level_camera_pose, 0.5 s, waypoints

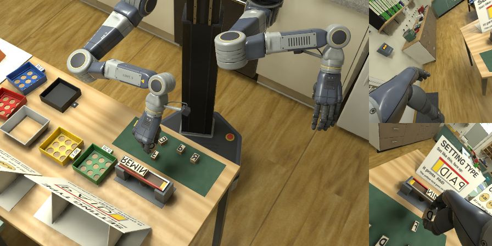R -96 1292 845, 3 100 7, -51 7 -86, 14, tips 16 26 124, 15 65 125, 7 43 64, -10 42 57, -22 41 52. L 414 1109 858, 0 100 0, 13 0 99, 96, tips 15 12 123, 21 -106 124, 4 -106 125, -13 -107 122, -28 -104 102. Base. Camera 1408, 1 81 59, 100 -1 0
R476823461503600507449507414014t500500500i500500500m500500500r500500500l500500500 L603777465500600500513500599096t500500500i500500500m500500500r500500500l500500500 B500500500

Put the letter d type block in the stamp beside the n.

R476823439506599510447512416000t501515496i502487496m500501499 L604777465500600500513500599096
